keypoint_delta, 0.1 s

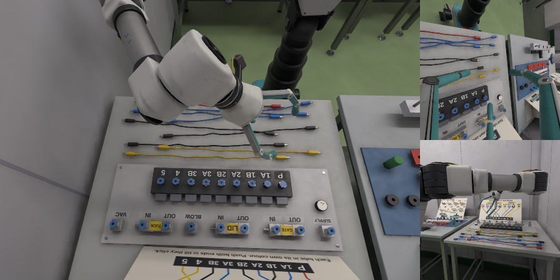R 143 476 257, 57 81 11, 68 -39 -61, 106, tips 0 -60 200, 51 30 199, -51 30 199. Base. Camera 654, -1 90 43, 100 1 0

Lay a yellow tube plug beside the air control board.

R483544498547481496501484489t500508500i493496500m507496500 B500500500
